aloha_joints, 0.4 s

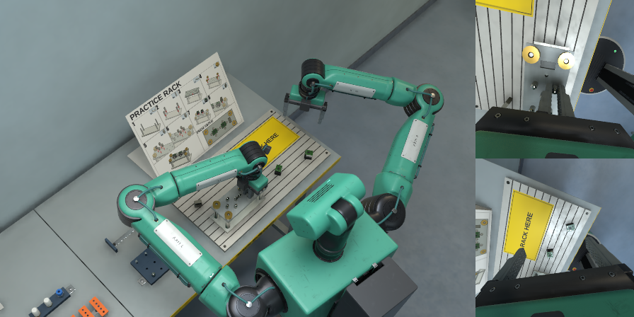R joints 117 61 -98 110 -73 99 -81, 513 -327 193, 0 1 -100, -76 -65 -1, 110. L joints 102 16 -90 116 -79 88 19, 415 -29 100, 0 0 -100, -98 -17 0, 11. Torso joints 543. Base. Camera -269 593 1616, 44 -36 -82, -59 -81 4
[1.775, 0.278, -1.574, 2.017, -1.374, 1.532, 0.340, 0.10, 2.047, 1.069, -1.719, 1.926, -1.266, 1.736, -1.406, 1.00, 0.543, 0.000, 0.000, 0.000]

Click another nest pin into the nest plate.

[1.756, 0.276, -1.592, 2.020, -1.399, 1.519, 0.342, 0.00, 2.046, 1.068, -1.720, 1.923, -1.266, 1.735, -1.408, 1.00, 0.542, 0.000, 0.000, 0.000]
